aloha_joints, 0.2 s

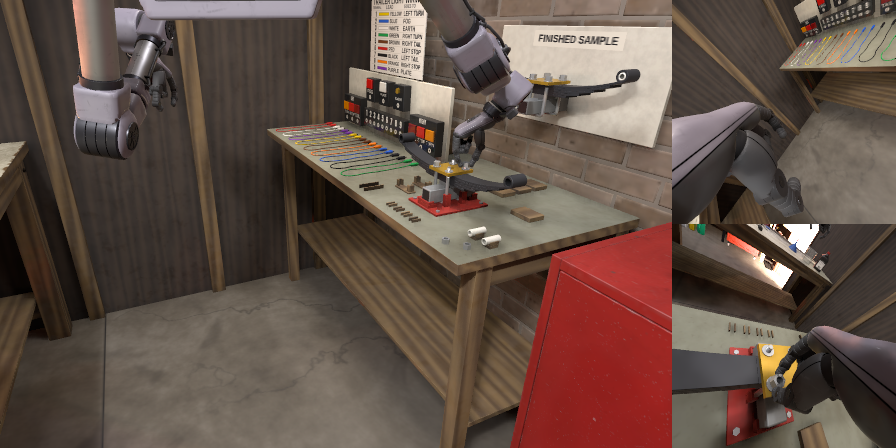R joints 25 39 54 70 -93 -100, 441 -509 987, -1 0 -100, 21 98 -1, 4, tips 14 32 124, 22 60 125, 5 43 72, -11 40 64, -27 38 58. L joints 1 10 129 8 -92 6, 442 300 1144, 0 0 -100, -100 1 0, 38, tips 15 -10 115, 24 -82 117, 5 -43 74, -11 -40 66, -27 -38 59. Torso joints 758. Base. Camera -770 -140 1353, 91 -1 -41, -1 -100 -1
[0.013, 0.175, 2.256, 0.144, -1.614, 0.105, 0.39, 0.015, -0.010, 0.115, 0.024, -0.082, 0.117, 0.005, -0.043, 0.074, -0.011, -0.040, 0.066, -0.027, -0.038, 0.059, 0.435, 0.674, 0.934, 1.230, -1.618, -1.752, 0.05, 0.014, 0.032, 0.124, 0.022, 0.060, 0.125, 0.005, 0.043, 0.072, -0.011, 0.040, 0.064, -0.027, 0.038, 0.058, 0.758, 0.000, 0.000, 0.000]

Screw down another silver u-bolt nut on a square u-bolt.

[0.014, 0.175, 2.256, 0.145, -1.614, 0.105, 0.39, 0.016, -0.010, 0.115, 0.024, -0.082, 0.117, 0.005, -0.043, 0.074, -0.011, -0.040, 0.066, -0.027, -0.038, 0.059, 0.145, 0.779, 1.262, 1.368, -1.234, -1.207, 0.00, 0.016, 0.038, 0.122, 0.021, 0.053, 0.124, 0.005, 0.043, 0.069, -0.011, 0.040, 0.061, -0.027, 0.038, 0.056, 0.758, 0.000, 0.000, 0.000]
